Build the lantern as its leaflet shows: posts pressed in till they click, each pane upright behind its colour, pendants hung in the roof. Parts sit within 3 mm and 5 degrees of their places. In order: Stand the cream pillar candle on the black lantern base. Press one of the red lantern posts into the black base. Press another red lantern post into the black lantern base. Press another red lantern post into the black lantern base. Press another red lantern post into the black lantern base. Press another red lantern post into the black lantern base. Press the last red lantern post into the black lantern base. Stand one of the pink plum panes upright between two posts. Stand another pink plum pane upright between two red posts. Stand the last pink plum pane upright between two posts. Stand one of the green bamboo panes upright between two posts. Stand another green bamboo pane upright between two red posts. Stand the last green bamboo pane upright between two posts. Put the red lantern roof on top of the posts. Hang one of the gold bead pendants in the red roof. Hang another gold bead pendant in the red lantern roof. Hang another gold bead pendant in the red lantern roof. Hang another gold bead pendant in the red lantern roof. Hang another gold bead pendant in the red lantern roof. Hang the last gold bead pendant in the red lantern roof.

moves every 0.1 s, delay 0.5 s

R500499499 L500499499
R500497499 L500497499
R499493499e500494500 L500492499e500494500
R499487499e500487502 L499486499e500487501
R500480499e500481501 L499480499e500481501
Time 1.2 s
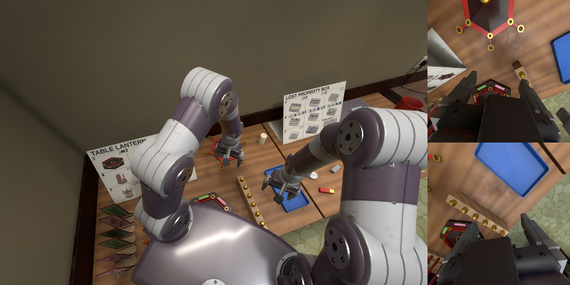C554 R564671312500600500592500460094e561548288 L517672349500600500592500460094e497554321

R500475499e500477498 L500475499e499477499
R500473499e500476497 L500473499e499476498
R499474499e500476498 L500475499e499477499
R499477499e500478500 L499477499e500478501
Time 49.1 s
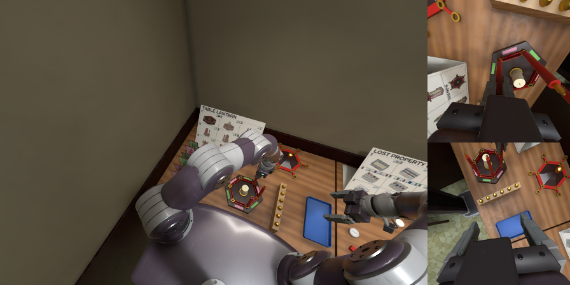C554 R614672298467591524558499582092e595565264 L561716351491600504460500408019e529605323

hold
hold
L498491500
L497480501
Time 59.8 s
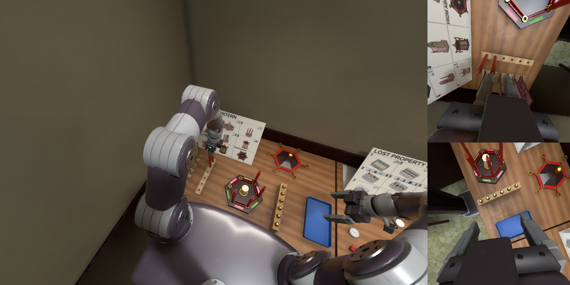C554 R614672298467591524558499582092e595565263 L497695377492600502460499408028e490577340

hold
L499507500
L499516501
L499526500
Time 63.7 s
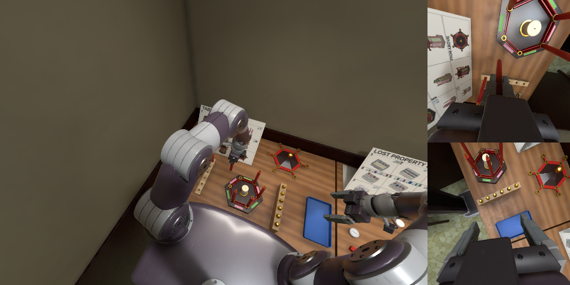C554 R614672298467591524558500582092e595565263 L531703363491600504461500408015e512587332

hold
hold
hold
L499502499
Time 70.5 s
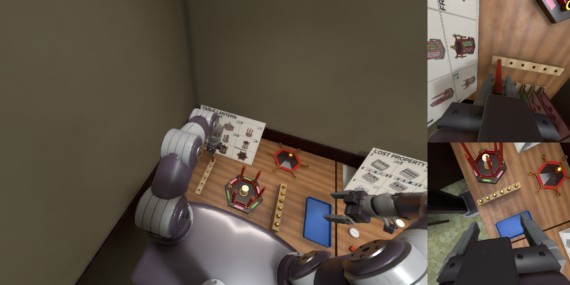C554 R614672298467591524558499582092e595565263 L498721390492600504461500408028e491607349

hold
L499491500
L499481500
L499471498
L500466494
L508464482
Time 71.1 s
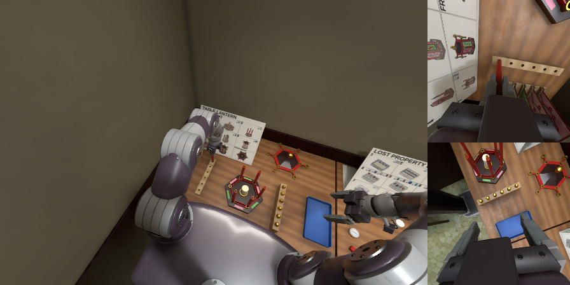C554 R614672298467591524558500582092e596565263 L498721390492600504461500408015e491607349

L516468469
L523478460
L526490455
L525498453
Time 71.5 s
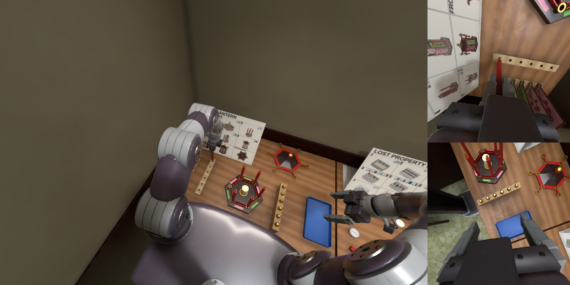C554 R614672297467591524558500582092e596565263 L498712390492600504461501408015e490601348

L523502453
L523504454
L524505455
L521509460
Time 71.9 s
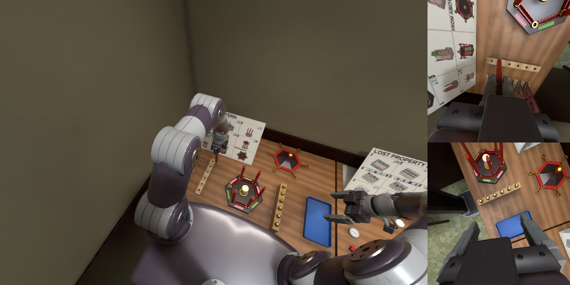C554 R614672298467591524558500582092e596565263 L506701377491600505461501408015e495586342

L518513467
L512515479
L506514490
L502508497
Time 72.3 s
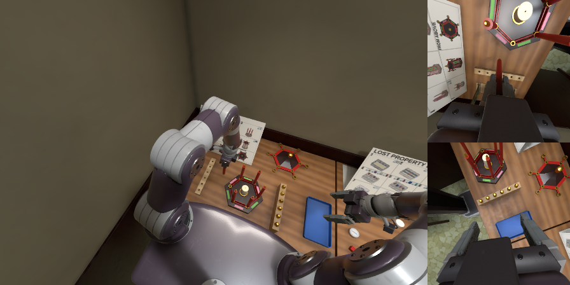C554 R614672298467591524558500582092e595565263 L518702356491600504461500408015e506582330

hold
hold
hold
L500503499
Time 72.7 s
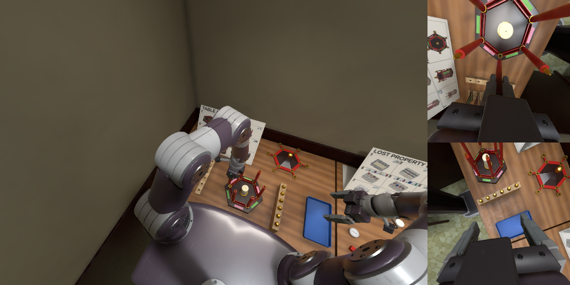C554 R614672298467591524558500582092e595565264 L523708347491600504461500408015e511586326

L500507499
L500507499
L500506500
L499508499
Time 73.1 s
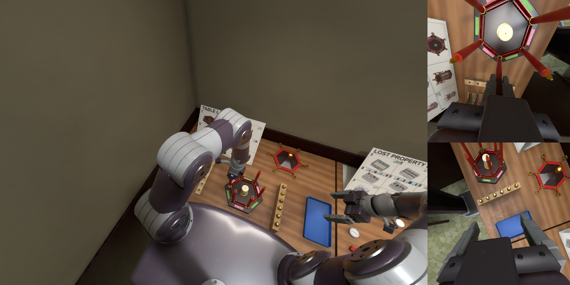C554 R614672298467591524558500582092e595565263 L524709346492600504461500408015e512586326

L499510499
L499509499
L498508499
hold
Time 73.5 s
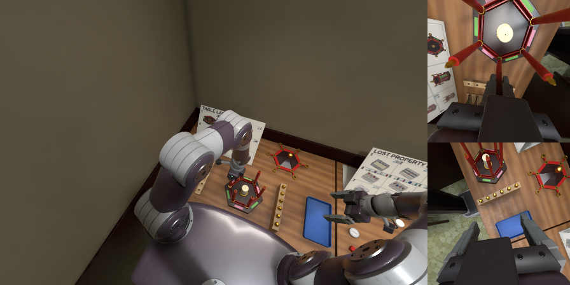C554 R614672298467591524558500582092e595565263 L524712346492600503461500408015e513589327

hold
hold
L498504499500500500514
L498504499500500500513
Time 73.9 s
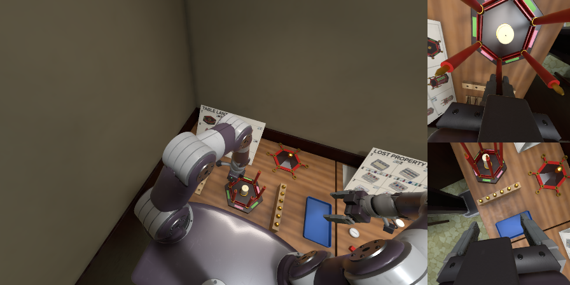C554 R614672298467591524558499582092e595565264 L524715346492600504461500408015e513593327

hold
hold
hold
hold
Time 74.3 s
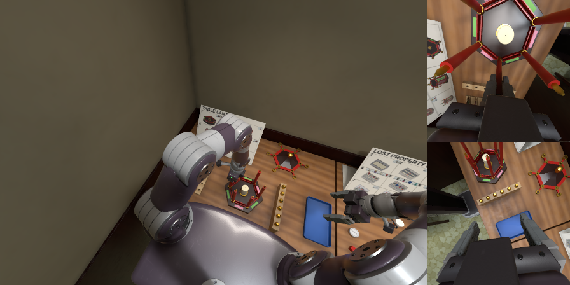C554 R614672298467591524558500582092e596565264 L524715346492600504461500408016e513593328

hold
hold
L498490500
L497478500
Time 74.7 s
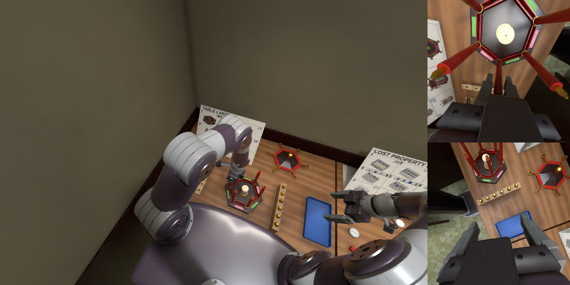C554 R614672298467591524558500582092e595565263 L524717346491600504461500408028e513593327

L498463500
L497453500
L485455502
L471465504499500500503
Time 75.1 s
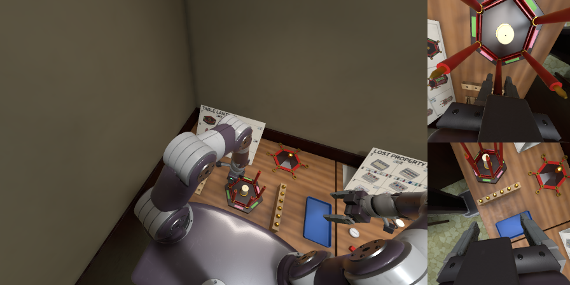C554 R614672298467591524558500582092e595565263 L524716346491600504461500408028e513593327

L456480506
L447492507500500500495
L443499507
L444500507500500501500
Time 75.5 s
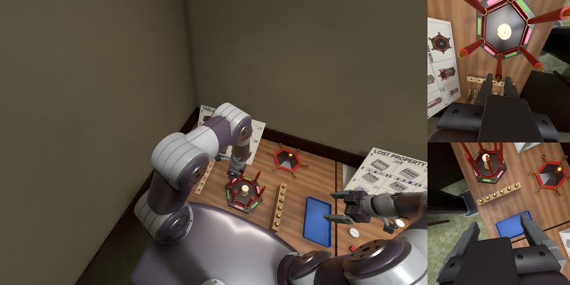C554 R614672298467591524558500582092e595565264 L522698347492600504461501408028e508576324

L442500506
L442501506
L441501507
L441501507
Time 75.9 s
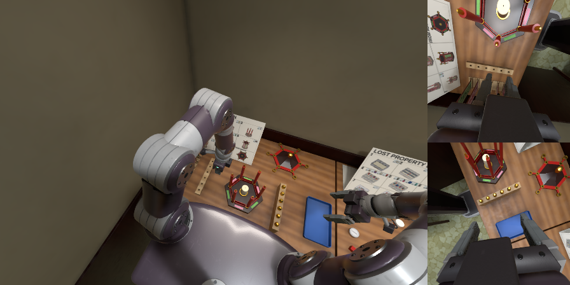C554 R614672298467591524558500582092e596565263 L502693349493600504461501408026e495570327

L443501506500500501503
L445501505
L449506505500500501495
L458513504
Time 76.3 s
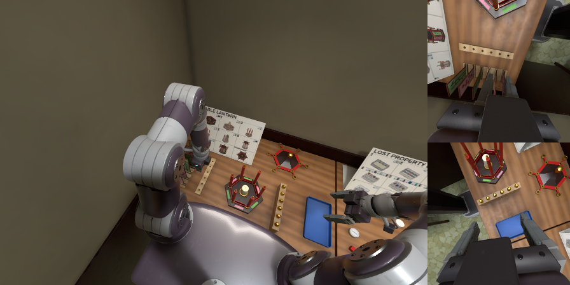C554 R614672298467591524558500582092e596565263 L478693352493600503461500408026e478569332

L474516503
L489514502
L497508500
L500502499501500501500
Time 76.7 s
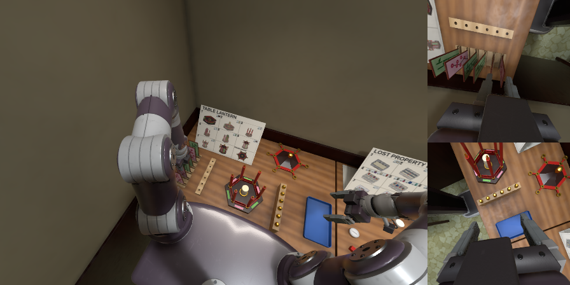C554 R614672298467591524558500582092e596565263 L455695355493600503461500408025e461570336

hold
hold
L499506498
L499514497
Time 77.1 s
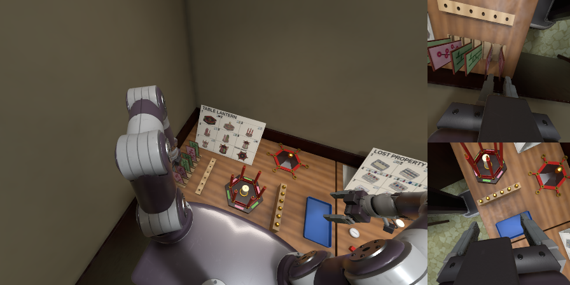C554 R614672298467591524558500582092e596565263 L449701355493600503461500408024e456575337

L500520497
L500522497
L500519497
L500513498
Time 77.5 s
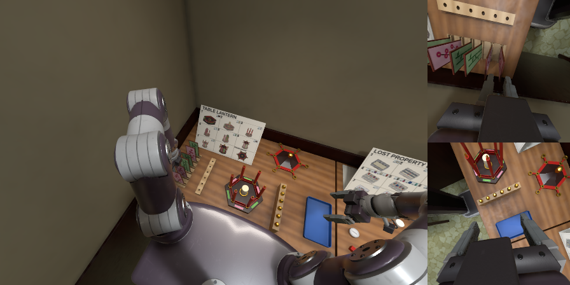C554 R614672298467591524558499582092e596565264 L449702355492600504461500408024e457577337

L500506499
hold
hold
L499499499500500500476
